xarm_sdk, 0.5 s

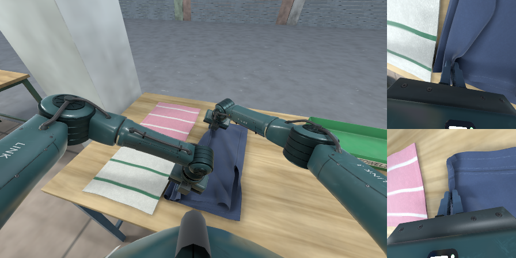R 700 -93 829, 48 14 -87, -22 -94 -27, 7. L 374 46 825, 11 32 -94, -28 -90 -34, 6. Base. Head 0 42. Camera 113 0 1344, 74 0 -67, 0 -100 0
right.set_servo_cartesian([699.8, -92.8, 829.2, -162.6, -24.7, -20.9])
right.set_gripper_position(52)
left.set_servo_cartesian([374.0, 45.7, 825.4, -160.3, -0.6, -17.3])
left.set_gripper_position(48)
base.move(0.0, 0.0, 0.0)
head.move(-0.1, 42.1)

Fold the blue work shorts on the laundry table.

right.set_servo_cartesian([699.6, -91.9, 828.1, -162.6, -24.7, -20.9])
right.set_gripper_position(13)
left.set_servo_cartesian([375.5, 48.6, 824.3, -160.4, -0.5, -17.4])
left.set_gripper_position(9)
base.move(-0.1, -0.2, 0.0)
